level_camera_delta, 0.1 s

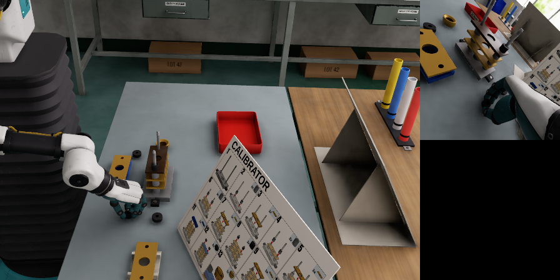R -194 867 862, 0 100 0, 92 0 40, 13, tips 15 31 124, 25 60 125, 6 58 125, -10 43 56, -22 42 51. Base. Camera 1683, 2 58 81, 100 -3 0

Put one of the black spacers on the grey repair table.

R500500500500500500506t500496500i500504500m500505500r500500500l500500500 B500500500
